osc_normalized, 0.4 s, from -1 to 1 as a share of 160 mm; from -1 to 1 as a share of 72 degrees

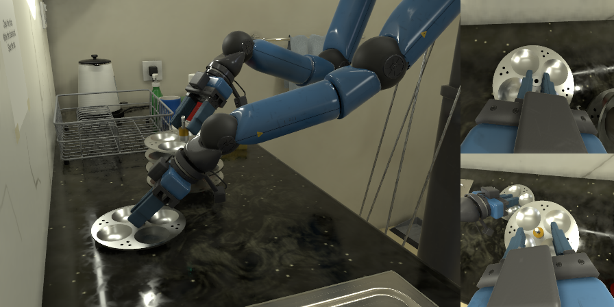R 650 5 159, 63 32 -71, 46 -89 0, 54. L 767 171 33, 69 -14 -71, -20 -98 0, 21. Base. Camera 772 909 403, -23 -92 -32, -97 24 0

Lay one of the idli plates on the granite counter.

[0.001, 0.000, -0.001, 0.000, 0.000, 0.000, 0.74, 0.000, 0.000, 0.000, 0.000, 0.000, 0.000, 0.02, 0.000, 0.000, 0.000]
